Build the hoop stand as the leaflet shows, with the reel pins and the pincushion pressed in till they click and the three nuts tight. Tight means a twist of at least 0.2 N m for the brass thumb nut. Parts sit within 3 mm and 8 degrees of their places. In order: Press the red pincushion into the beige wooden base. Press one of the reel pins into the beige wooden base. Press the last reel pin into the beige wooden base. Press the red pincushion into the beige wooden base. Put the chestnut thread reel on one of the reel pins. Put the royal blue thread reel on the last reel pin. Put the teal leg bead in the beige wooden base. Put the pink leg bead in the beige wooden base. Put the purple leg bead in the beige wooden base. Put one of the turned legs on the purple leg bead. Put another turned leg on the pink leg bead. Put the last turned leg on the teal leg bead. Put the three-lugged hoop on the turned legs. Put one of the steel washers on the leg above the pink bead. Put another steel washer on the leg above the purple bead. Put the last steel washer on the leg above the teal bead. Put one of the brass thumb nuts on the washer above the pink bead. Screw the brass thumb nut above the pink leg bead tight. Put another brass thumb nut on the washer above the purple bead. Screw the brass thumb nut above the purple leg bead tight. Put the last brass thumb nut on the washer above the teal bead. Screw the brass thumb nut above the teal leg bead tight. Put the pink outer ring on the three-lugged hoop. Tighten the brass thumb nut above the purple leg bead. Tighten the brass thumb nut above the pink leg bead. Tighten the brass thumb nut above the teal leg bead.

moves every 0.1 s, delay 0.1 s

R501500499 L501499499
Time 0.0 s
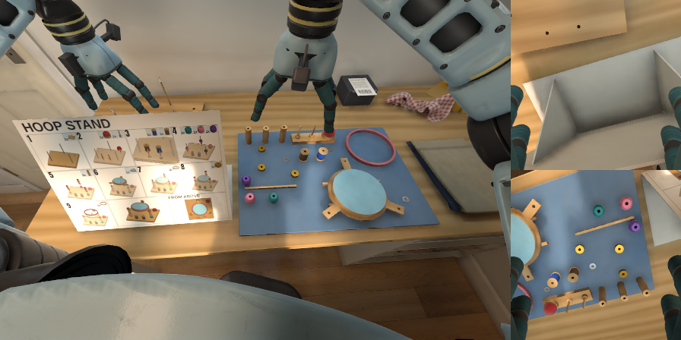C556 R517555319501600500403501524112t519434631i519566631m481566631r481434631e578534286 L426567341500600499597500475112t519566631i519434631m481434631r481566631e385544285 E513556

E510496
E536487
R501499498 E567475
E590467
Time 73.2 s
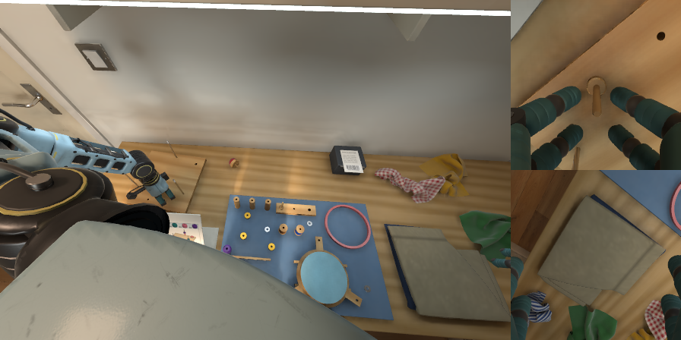C557 R635603250500600500449500586112t519434631i519566631m481566631r481434631e614546176 L411672332498600500436499577022t518519631i519481631m481481631r481519631e390551299 E529557

L500484500
L501477500
L501468500
L501460500500500499500
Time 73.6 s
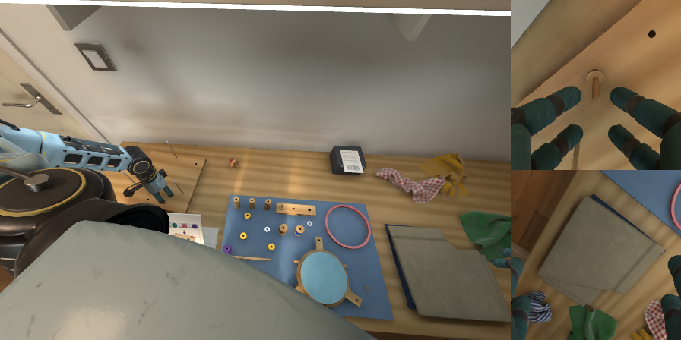C557 R635603250500600500449500586112t519434631i519566631m481566631r481434631e614546176 L411665332498600500436499577022t518519631i519481631m481481631r481519631e388549295 E529557

L500455500
L500454499500500498500
L503457499
L509462499
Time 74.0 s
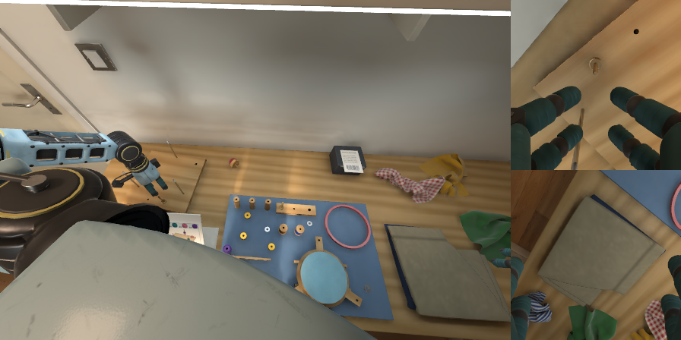C557 R635603250500600500449500586112t519434631i519566631m481566631r481434631e614546176 L412650332499600500436499576022t518519631i519481631m481481631r481519631e384543284 E529557

L519471500
L529479500500500499500
L540488500
L547495499
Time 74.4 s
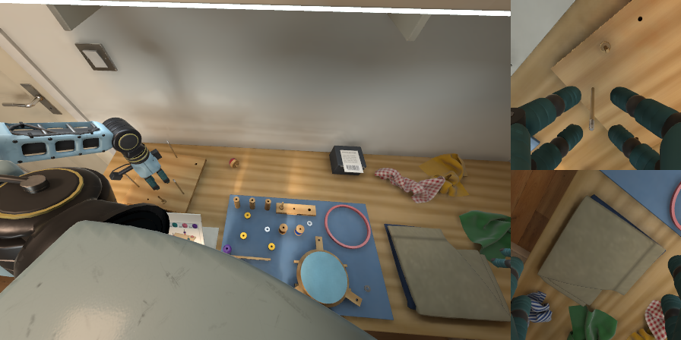C557 R635603250500600500449500586112t519434631i519566631m481566631r481434631e614546176 L419640332500600501436500577022t518519631i519481631m481481631r481519631e383541280 E529557

L551499499
L552501500
L554501500
L555502499
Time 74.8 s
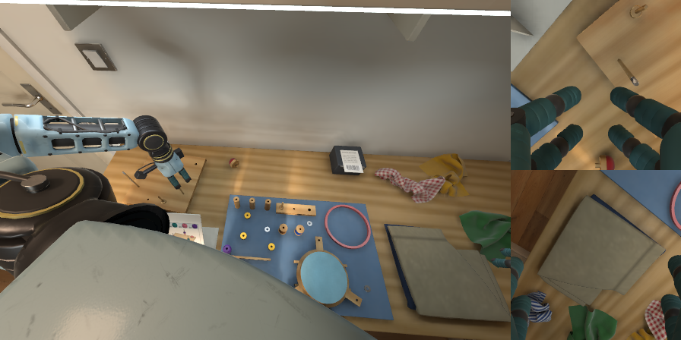C557 R635603250500600500449500586112t519434631i519566631m481566631r481434631e614546176 L437639332500600500436500577022t518519631i519481631m481481631r481519631e386544289 E529557

L554502498
L551502497
L548503496
L547504497
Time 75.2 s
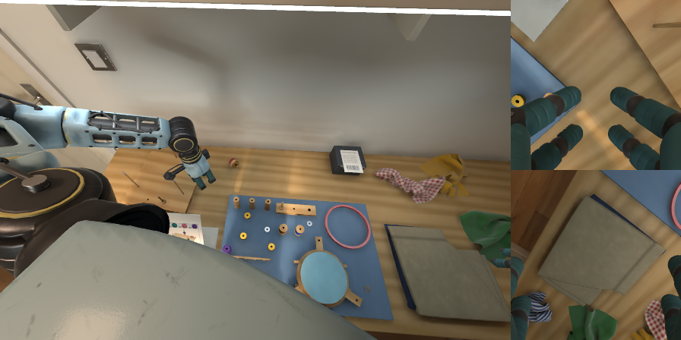C557 R635603250500600500449500586112t519434631i519566631m481566631r481434631e614546176 L457640332500600500436500577022t518519631i519481631m481481631r481519631e393550303 E529557

L546505497e531513533
L546505496e534512532
L545505496
L545506496
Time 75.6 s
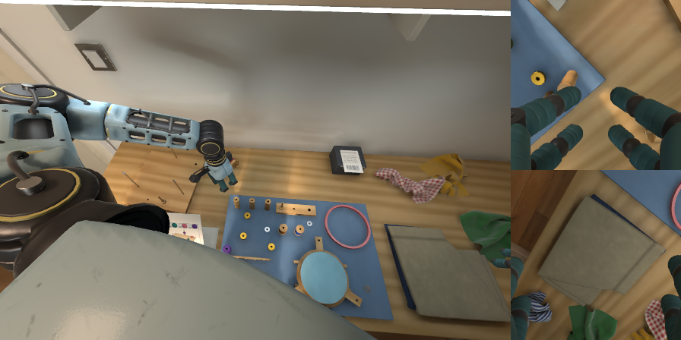C557 R635603250500600500449500586112t519434631i519566631m481566631r481434631e614546176 L474642331500600500436500577022t518519631i519481631m481481631r481519631e404555315 E529557

L545508495
L545509494
L546509494
L546508494
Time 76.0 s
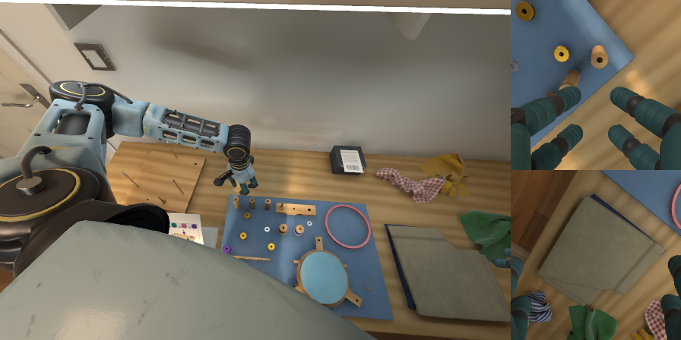C557 R635602250500600500449500586112t519434631i519566631m481566631r481434631e614546175 L490645329500600500436500577022t518519631i519481631m481481631r481519631e418560324 E529557

L546507494
L545506495
L544506496
L543507496e543508504
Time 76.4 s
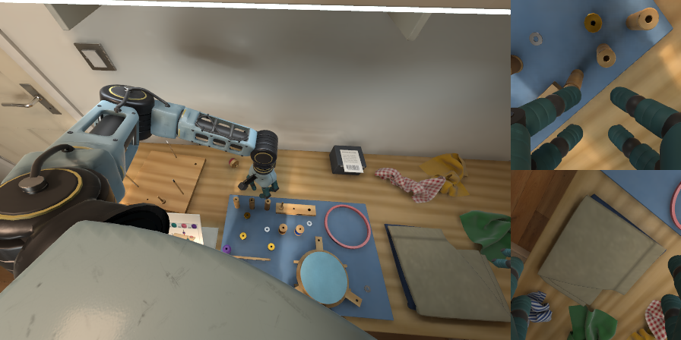C557 R634602250500600500449500586112t519434631i519566631m481566631r481434631e614546175 L507648327500600500436500577022t518519631i519481631m481481631r481519631e434565328 E529557

L542508496
L540508495
L534511496
L526513497
